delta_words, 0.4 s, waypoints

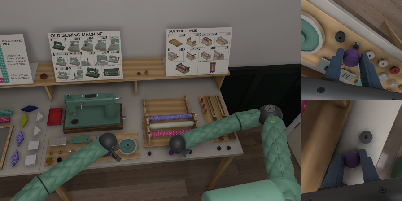R 252 1351 695, 32 89 31, 65 4 -76, 28. L -187 1279 623, -9 98 18, -88 0 -47, 29. Base. Camera 1391, 3 78 62, 100 -4 0

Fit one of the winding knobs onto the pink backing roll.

R right 57 up 32 away 11 tipnear 3 tipleft 25 close 27 L right 133 down 29 away 23 cw 10 close 10 B500500501
